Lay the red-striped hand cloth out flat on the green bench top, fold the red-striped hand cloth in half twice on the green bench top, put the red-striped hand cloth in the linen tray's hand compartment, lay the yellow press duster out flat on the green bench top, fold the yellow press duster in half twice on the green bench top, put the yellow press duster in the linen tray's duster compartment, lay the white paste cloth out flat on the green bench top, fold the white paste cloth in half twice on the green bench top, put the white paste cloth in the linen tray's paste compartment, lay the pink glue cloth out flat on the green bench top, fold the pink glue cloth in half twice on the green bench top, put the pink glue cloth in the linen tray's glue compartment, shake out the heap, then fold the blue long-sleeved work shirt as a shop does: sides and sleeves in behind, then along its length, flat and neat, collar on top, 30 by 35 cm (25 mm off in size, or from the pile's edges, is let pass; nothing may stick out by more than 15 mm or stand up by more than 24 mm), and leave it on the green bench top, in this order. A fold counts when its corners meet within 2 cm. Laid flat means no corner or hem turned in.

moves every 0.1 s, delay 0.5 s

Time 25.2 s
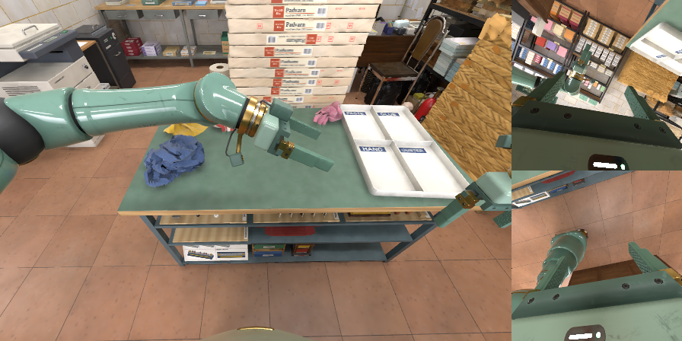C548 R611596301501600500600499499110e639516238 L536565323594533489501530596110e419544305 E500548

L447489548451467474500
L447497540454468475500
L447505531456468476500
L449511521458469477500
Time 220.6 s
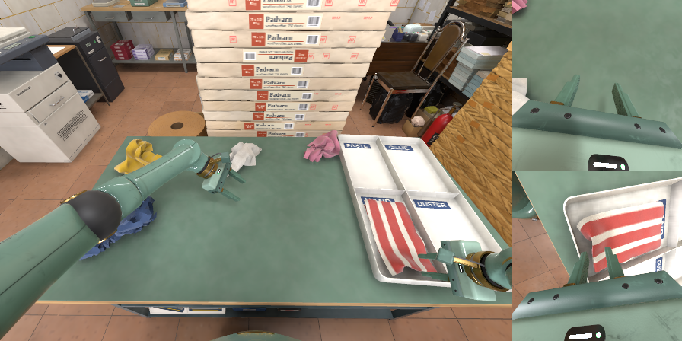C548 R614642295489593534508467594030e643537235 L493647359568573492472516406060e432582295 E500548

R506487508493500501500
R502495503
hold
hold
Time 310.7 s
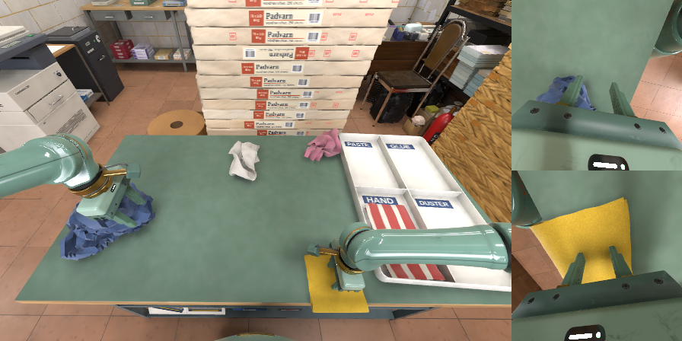C548 R558660291499600502504498600045e621572275 L430618319519598505498506400050e373554259 E500548

R500487497503499500500
R501483499505499501500
R500483498505499501500
R500487493508499501500
R500492487512499502505
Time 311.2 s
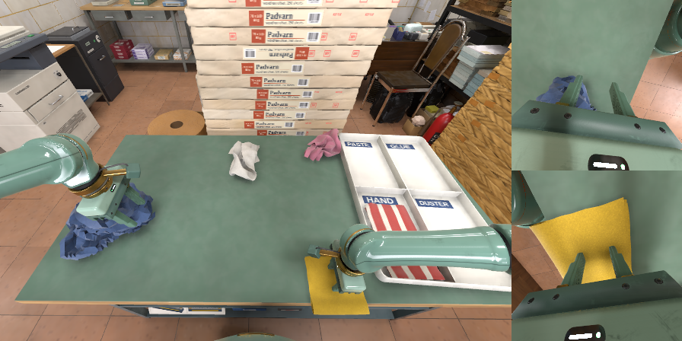C548 R558659291499600502503498600045e622572274 L430618319519598505498506400050e373554259 E500548

R501495484514499502500
R500495484514499502500
R499495483514500503500
R499494483514500503505
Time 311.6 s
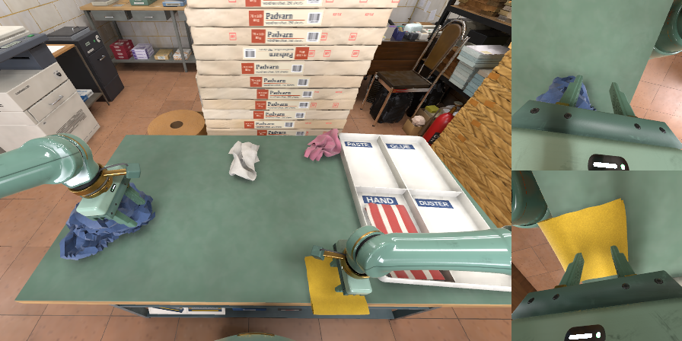C548 R558654290498600508502492600050e624570272 L430618319519598505498506400050e373554259 E500548

R500494484515499502500
R500495485515499502500
R501501486514499502500
R501508487513499502500
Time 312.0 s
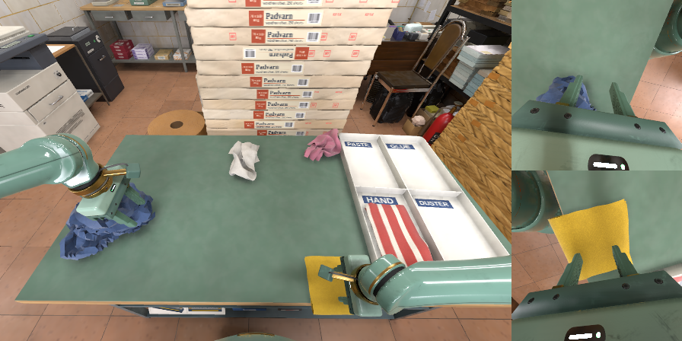C548 R558651284495596526501474596055e628571265 L430618319519598505498506400050e373554259 E500548

R500511489514499502500
R500511489514498502500e495514491
R500511489513498502500
R501510490513498502500
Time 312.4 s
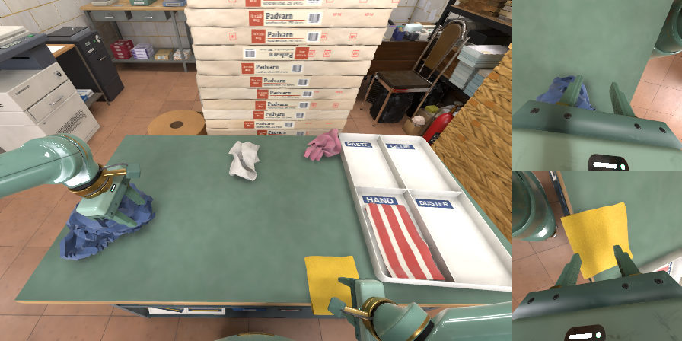C548 R558649276491587548502452588060e631575253 L430618319519598505498506400050e373554259 E500548

R501506493508499501500
R500502497
hold
hold
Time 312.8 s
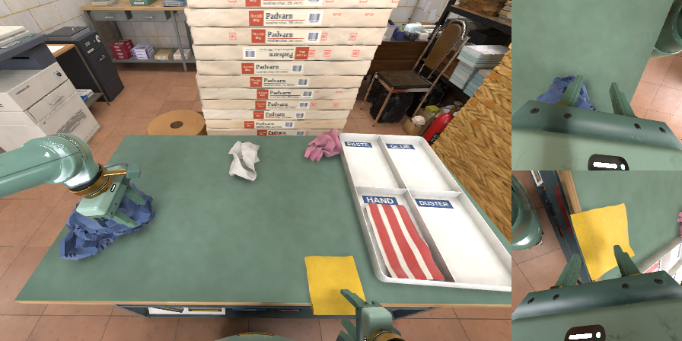C548 R559653271488576564502436576060e630580249 L430618319519598505498506400050e373554259 E500548

R499507504
R498514507
R499512509
R499507509
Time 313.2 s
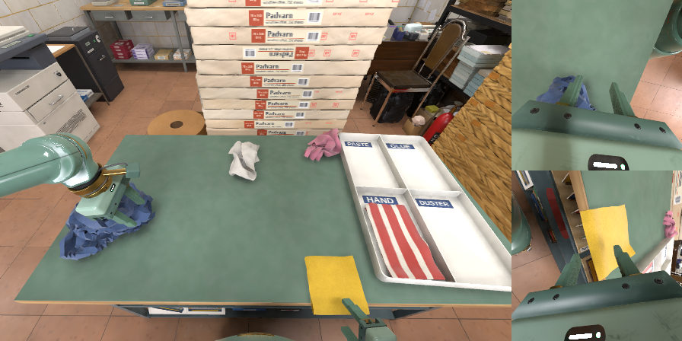C548 R559655269486569571502428570060e629583247 L430618319519598505498506400050e373554259 E500548

R499504509
R500503509500500500503
R500500511
R500498512500500500486
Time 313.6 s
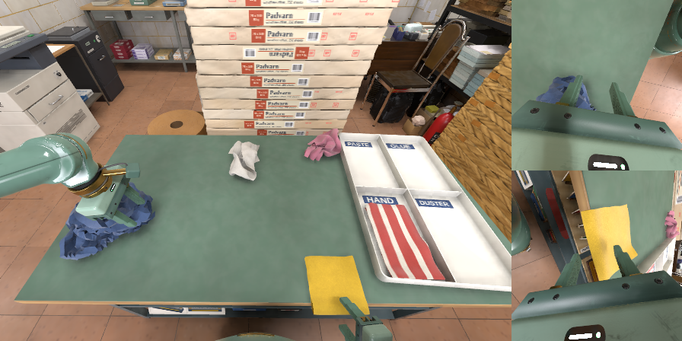C548 R558658271486569571502429570060e627584248 L430618319519598505498506400050e373554259 E500548

R499497507
R500496501500500500488
R500496497
R501496496500500500492
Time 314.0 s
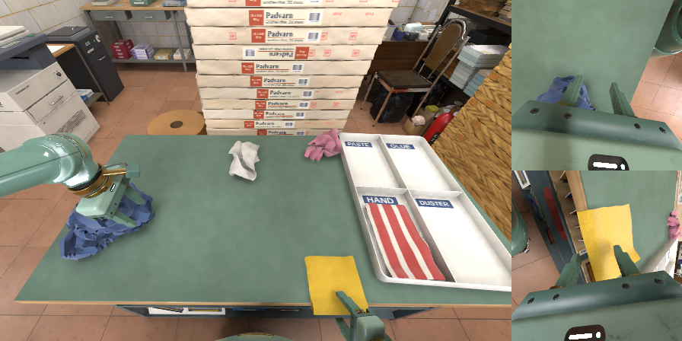C548 R558661274486569571502429570063e627585249 L430618319519598505498506400050e373554259 E500548

R500496497
R500497498500500500491
R500498499
R500498499500500500493
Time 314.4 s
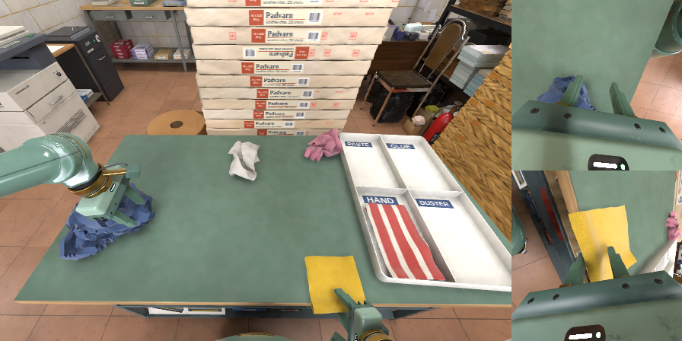C548 R558660277486569571502429570039e627584250 L430618319519598505498506400050e373554259 E500548

R500498498
hold
R500500499
R500500500500500500493
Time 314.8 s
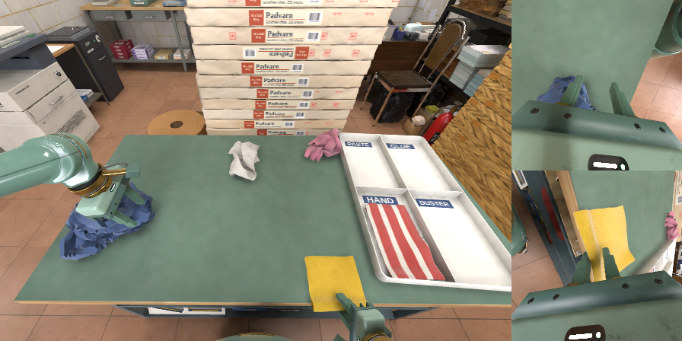C548 R558658276486569571502429570022e628583250 L430618319519598505498506400050e373554259 E500548

R500500499
hold
hold
R500500500500500500495
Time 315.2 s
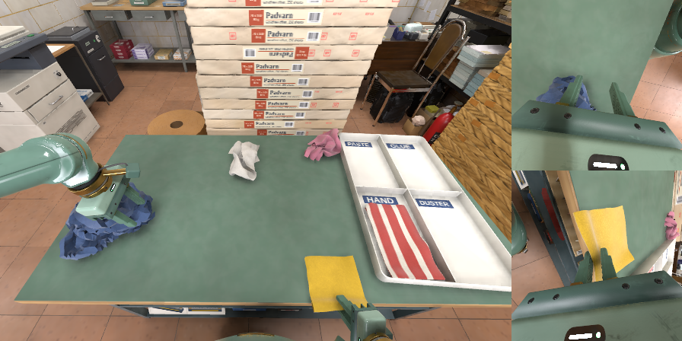C548 R558658276486569571502429570015e628583249 L430618319519598505498506400050e373554259 E500548

R500500499
hold
hold
hold
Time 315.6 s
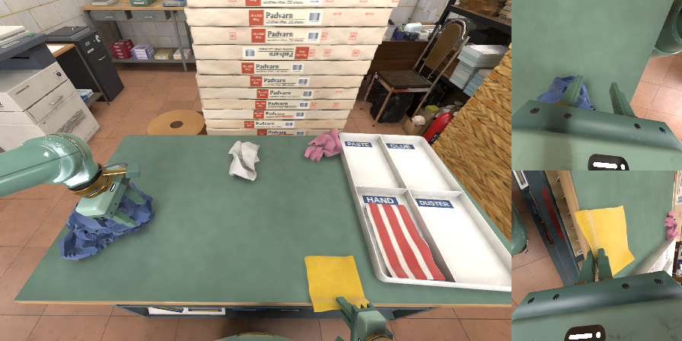C548 R558658276486569571502429570007e628583249 L430618319519598505498506400050e373554259 E500548

hold
R500491505494500500500e504489509
R499481511488500500500
R499476514485500500500
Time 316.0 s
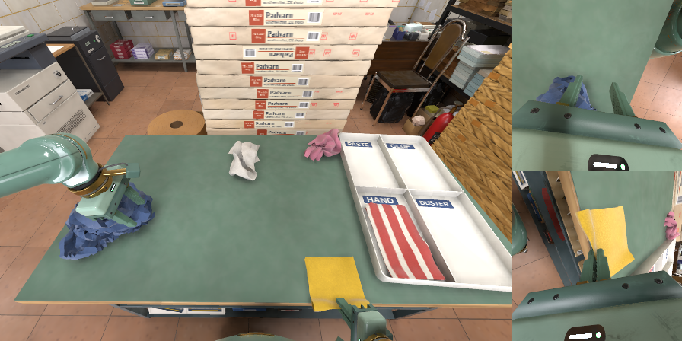C548 R558658276486569571502429570003e628583249 L430618319519598505498506400050e373554259 E500548

R500475514485500500500
R501475515486500500500
R501478517487500500500
R501480518488500500500
R501480518488500500500
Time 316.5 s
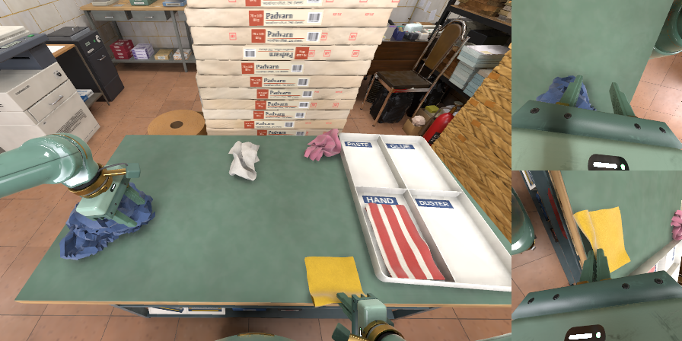C548 R558653278486577563502437578003e629579252 L430618319519598505498506400050e373554259 E500548

R501480517488500500500
R501480517488500500500
R501481517488500500500
R501480518488500500500e497480516
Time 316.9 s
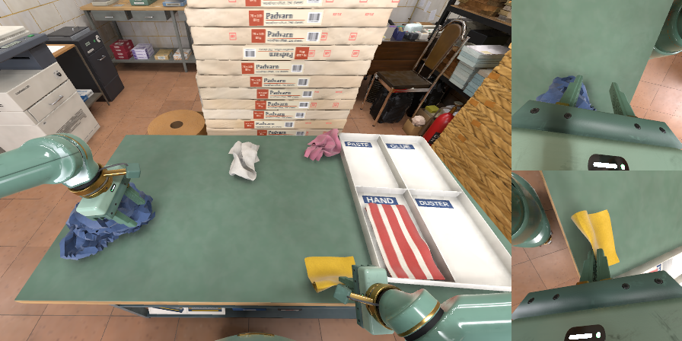C548 R558643285486588546502454589003e633569257 L430618319519598505498506400050e373554259 E500548

R502478519490500500500
R504477519493500500500
R506478519494500500500
R507479520494501500500
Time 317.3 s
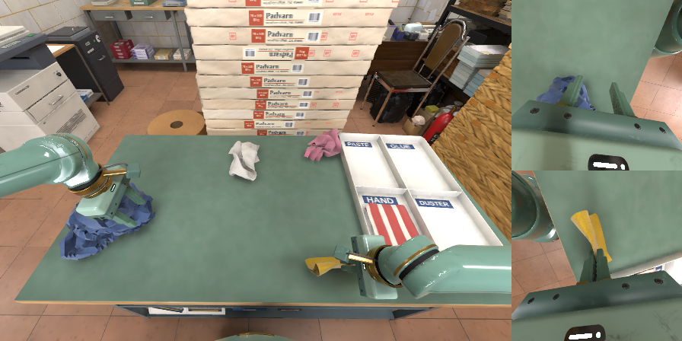C548 R559634293486594530502470595003e634560262 L430618319519598505498506400050e373554259 E500548

R506479521494500500500
R506479520494500500500
R506479520494500500500
R507480520494500500500
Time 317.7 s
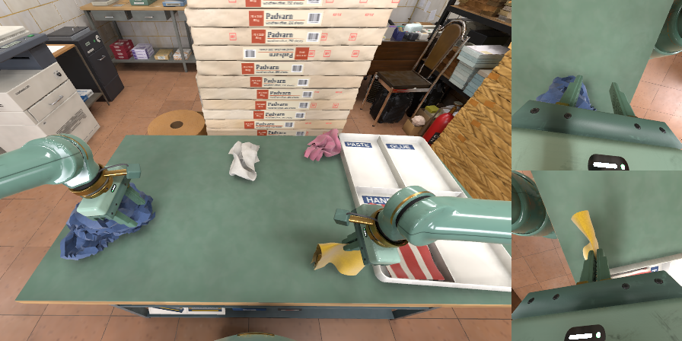C548 R560625301486597518501482598003e633553267 L430619320519598505498506400050e373554259 E500548

R513486521496501500500
R520493523497501500500
R524497524498502500500
R524498523499502500500
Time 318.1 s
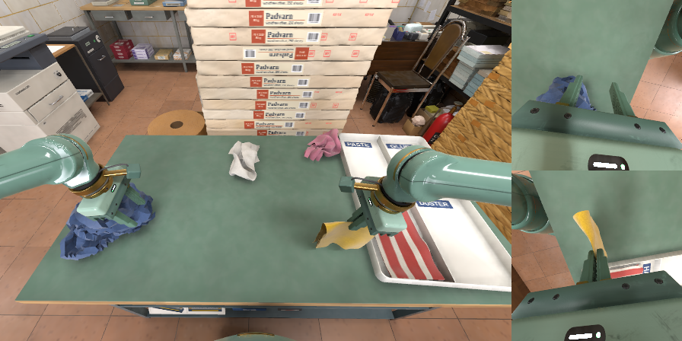C548 R563616310486599509502491600003e632548270 L430618319519598505498506400050e373554259 E500548

R524498522499502499500
R523498520
R514498512499501500500
hold
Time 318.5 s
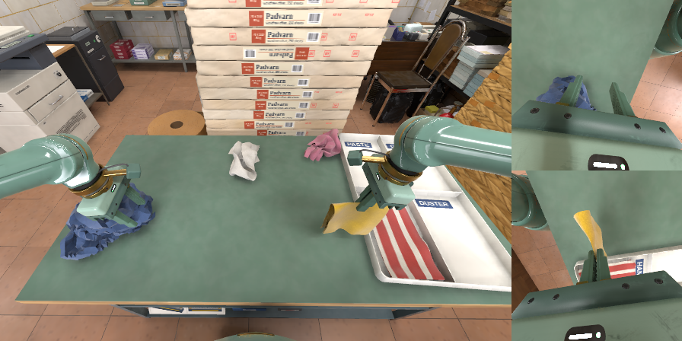C548 R570611321485599503503498600003e631545272 L430618319519598505498506400050e373554259 E500548

hold
hold
R500500500
hold
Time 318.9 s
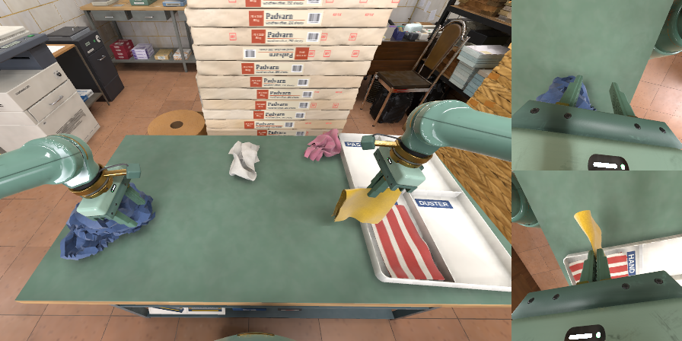C548 R579610329486599502505499600003e631544272 L430618319519598505498506400050e373554259 E500548

hold
hold
hold
hold
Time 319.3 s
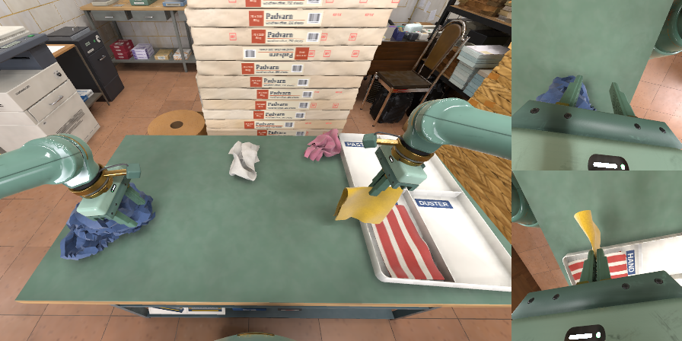C548 R579610329486599502505499600003e631544273 L430618319519598505498506400050e373554259 E500548

hold
hold
hold
hold
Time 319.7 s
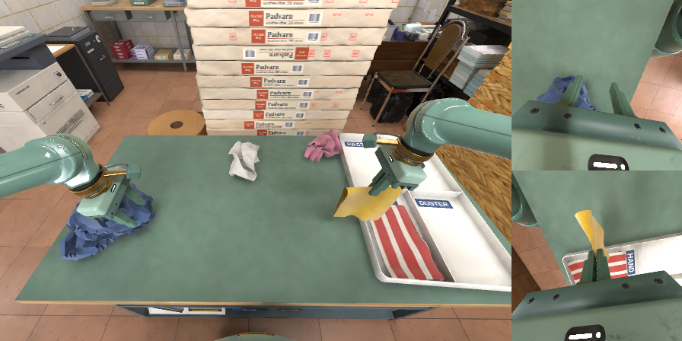C548 R579610329486599502506499600003e631545273 L430618319519598505498506400050e373554259 E500548

hold
hold
hold
hold
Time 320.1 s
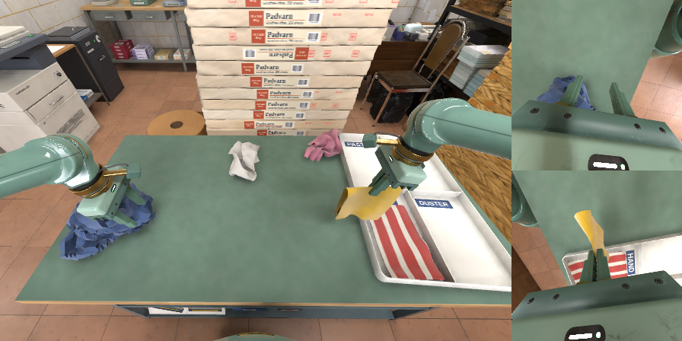C548 R579610329486599502506499600003e631545273 L430618319519598505498506400050e373554259 E500548

hold
hold
hold
hold
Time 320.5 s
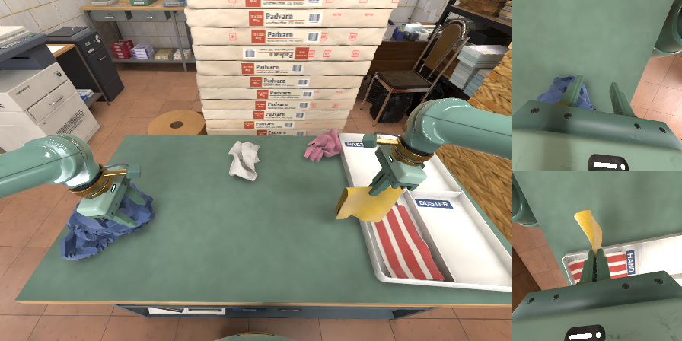C548 R579610329486599502506499600003e631545273 L430618319519598505498506400050e373554259 E500548

hold
hold
hold
hold
